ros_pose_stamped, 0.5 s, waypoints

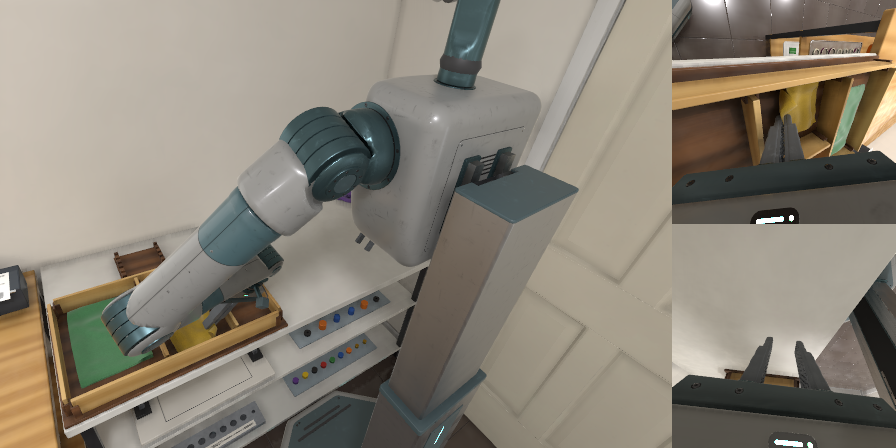R 395 -240 75, 0 58 -82, -100 2 1, 40. L 373 334 27, 23 53 -82, -14 85 51, 3. Base. Camera -319 550 855, 62 -56 -56, -60 -79 12
right_pose: {position: {x: 0.3954, y: -0.2397, z: 0.0755}, orientation: {x: -0.668, y: 0.681, z: 0.215, w: 0.212}}
right_gripper: {position: 0.0400}
left_pose: {position: {x: 0.3725, y: 0.3340, z: 0.0269}, orientation: {x: -0.038, y: 0.952, z: 0.274, w: 0.130}}
left_gripper: {position: 0.0029}
base: {forward: 0.0000, left: 0.0000, turn_left: 0.000}

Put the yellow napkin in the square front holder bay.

right_pose: {position: {x: 0.3954, y: -0.2395, z: 0.0755}, orientation: {x: -0.668, y: 0.680, z: 0.215, w: 0.212}}
left_pose: {position: {x: 0.3720, y: 0.3333, z: 0.0253}, orientation: {x: -0.040, y: 0.952, z: 0.276, w: 0.129}}
left_gripper: {position: 0.0027}
